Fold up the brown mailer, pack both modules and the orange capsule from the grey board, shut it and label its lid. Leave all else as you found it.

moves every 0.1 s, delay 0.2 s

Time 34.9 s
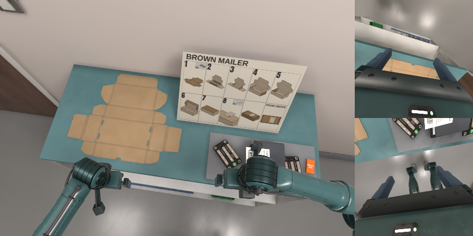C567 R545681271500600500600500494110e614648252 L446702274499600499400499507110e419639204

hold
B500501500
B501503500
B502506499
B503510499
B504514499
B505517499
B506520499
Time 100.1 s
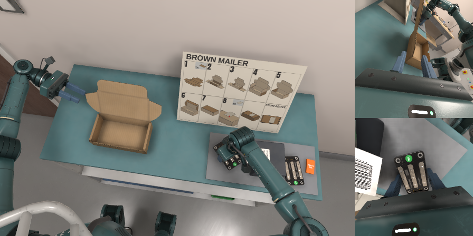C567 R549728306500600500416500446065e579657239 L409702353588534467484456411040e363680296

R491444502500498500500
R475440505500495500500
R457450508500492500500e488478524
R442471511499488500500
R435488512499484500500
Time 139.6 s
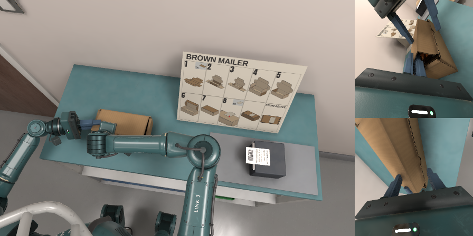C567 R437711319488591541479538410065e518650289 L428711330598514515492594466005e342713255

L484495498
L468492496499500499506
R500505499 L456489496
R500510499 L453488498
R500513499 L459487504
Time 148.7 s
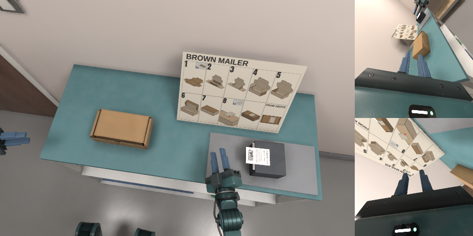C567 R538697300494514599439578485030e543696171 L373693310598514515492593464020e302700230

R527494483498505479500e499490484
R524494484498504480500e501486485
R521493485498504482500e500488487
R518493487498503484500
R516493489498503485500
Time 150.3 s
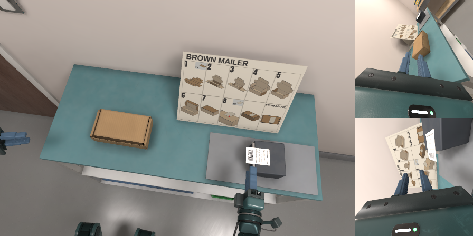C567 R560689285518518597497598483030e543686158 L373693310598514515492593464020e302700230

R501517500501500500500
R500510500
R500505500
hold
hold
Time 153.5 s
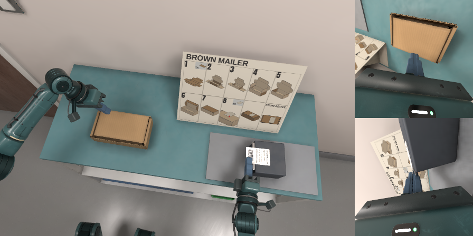C567 R564708299517518597496598483000e543697172 L438698337542591496411542520000e369667283

R462459509500494501500e508489507
R447472514500490501500e508491511
R438486516500486501500
R434494517500482502500
R432499516500479502500
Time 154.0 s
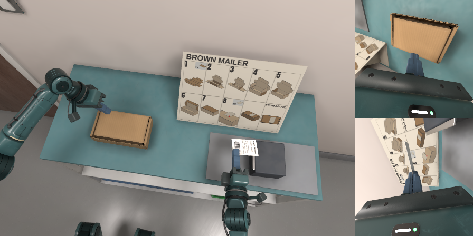C567 R539692305501518598497598482000e546694176 L437698337543590496412543520000e369667283

R433500515500478502500
R440500513500479501500e514470526
R449500511500480501500e511474526
R455501509500481502500e507481525
R460501508499483502500e502494524
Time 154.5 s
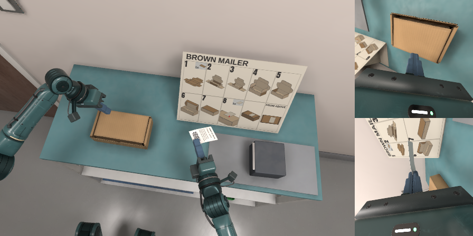C567 R510692311469518593501598481000e552683188 L437698337543590496412543520000e369668283

R462500507499484501500e495514523
R461500507500484501500
R455500508500481502500
R445499510499475502500
R436502511498471502500
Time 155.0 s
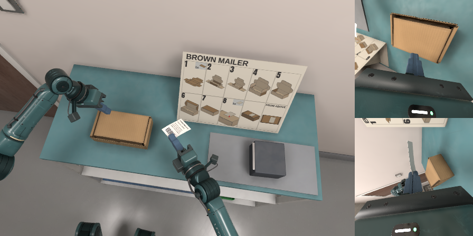C567 R486692315438518577505598481000e548691201 L437698337543590496412543520000e369667283

R434507510499469501500
R440513508499471501500
R448518506499474501500
R462519504498480500500
R475515503499487500500
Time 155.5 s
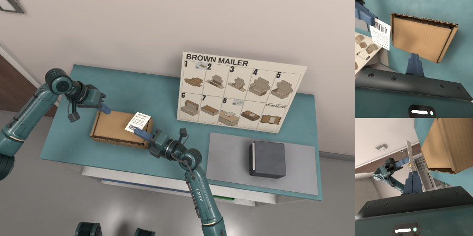C567 R458696319410517540511598483000e529706227 L437698337543590496412543520000e369667283

R487509502499493500500
R495504501
R499501500
hold
hold
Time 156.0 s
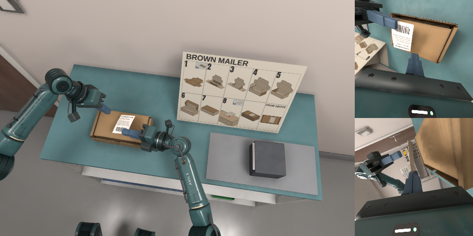C567 R450700320405517528513598483000e523707234 L437698337543590496412543520000e369667283

hold
hold
hold
R501500500
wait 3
R500510502501499500500 L516511499500498500500
R501520504501497500500 L531523499500497500500
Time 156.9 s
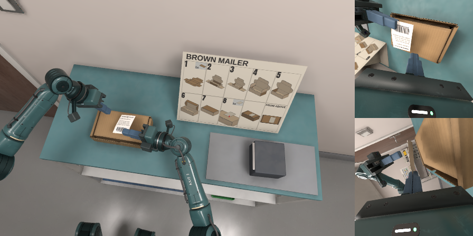C567 R451700320406518528513598483000e523707234 L437698337543590496412543520000e369667283

R502526506500497500500 L540530499500497501500
R501524505500497499500 L536529500500497500500
R500515502 L523526499
L509523500
R500501500500500500500 L501518501
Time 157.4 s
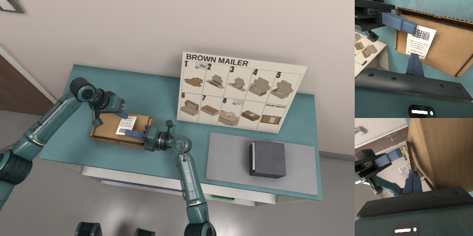C567 R451711322405518524515598485000e519709235 L453711337543590498411543515000e383671280

R500500500 L499513501
L499508500
hold
hold
R499500500500500500514
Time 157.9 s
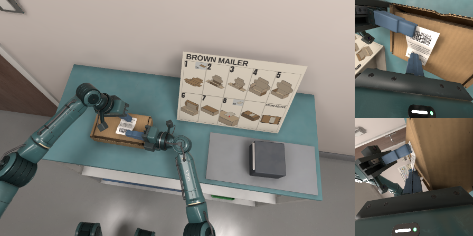C567 R451711322405518524515598485000e519709235 L453716337543590498411543516000e383673280

R499499500500500500512
hold
hold
R508499499
R523496495
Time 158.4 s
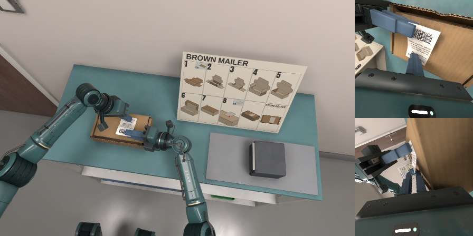C567 R451711322405518524515598485012e519709235 L453716337543590498411543516000e383673280

R533490490
R529481485
R520475483
R516471482
R515470481 L500501500
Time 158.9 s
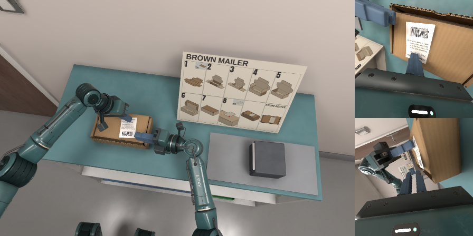C567 R463704316405518524515598485012e527706229 L453716337544590498411543516000e383673280

R515469481 L500494500
R511476485500499500540 L498490494500500501500e490497503
R506487492500499500540 L496490481e475506505
R501497498500500500540 L495501478
R499500500500500501534 L497513486
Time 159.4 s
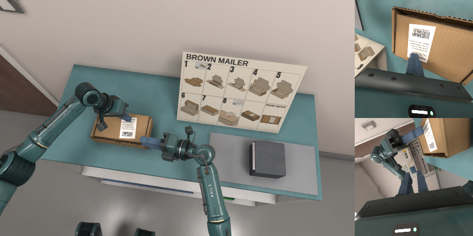C567 R469691308405519524515598485026e535701224 L453713334543591498411542516000e378673281

L499515496
L500509500
L500501500
L500494500
L502490492
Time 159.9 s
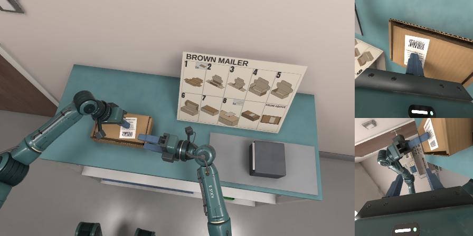C567 R469691308405518524514598485060e535702224 L452716330543590498411542516000e374677281

R500500500 L506491479
L507501476
L504513486
L501515496
hold
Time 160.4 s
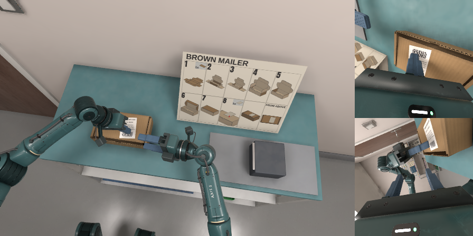C567 R469691308404518524514598485060e535702224 L454715323543590498411542516000e372680280

L500501500
L500494500
L493489502
L480490504
L476500505
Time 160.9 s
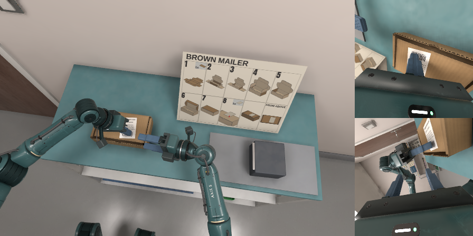C567 R469691308404518524514598485060e535702224 L454714323543590498411542516000e371680280

L486513502
L498515500e496504499
L501509500
hold
hold
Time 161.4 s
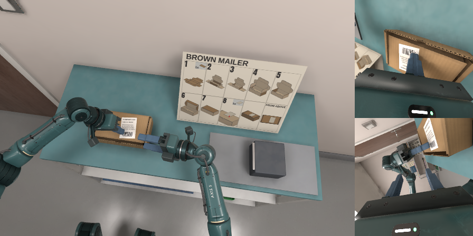C567 R469691308405518524514598485060e535702224 L447716324543590498411543516000e365681280

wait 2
L501491500
L497477500500500501540
L482467500500500500540
L463468499500500500540
L452472499500500500540
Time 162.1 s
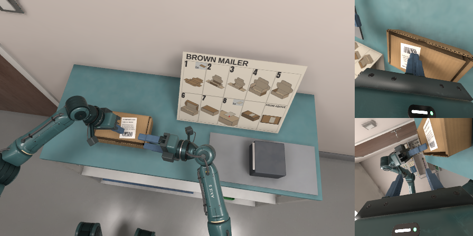C567 R469691308404518524514598485060e535702224 L445708324542591498411542516013e363678281

L451471499500500500540
L452471499500500500540
L452472499500501500540
L451472499e466486494
L456474499
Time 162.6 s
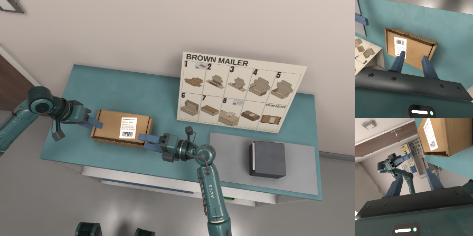C567 R469691308404518524514598485060e535702224 L420694323543590499411542516058e344674279

L471483499
hold
hold
L501500501
hold
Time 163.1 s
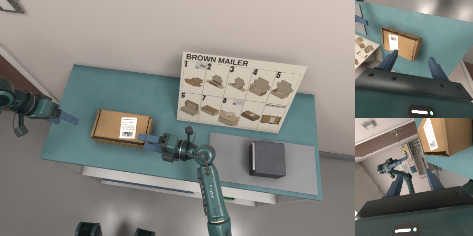C567 R469691308405518524514598485060e535702224 L408687322543590498411542516080e336671277

hold
hold
hold
hold
hold
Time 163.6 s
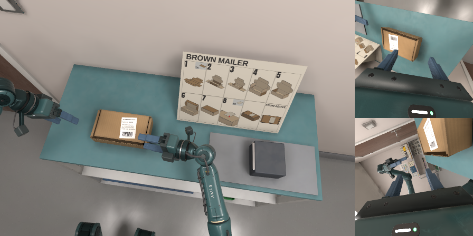C567 R469691308405518524514598485060e535702224 L408687323542591498411542516080e336671277

hold
hold
hold
hold
hold
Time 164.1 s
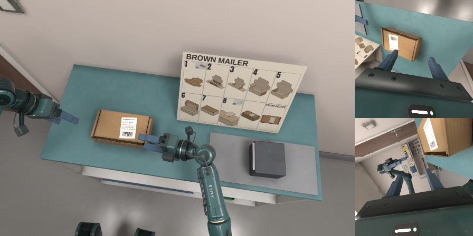C567 R469691308405518524514598485060e535702224 L408687323543590498411542516080e336671277

done
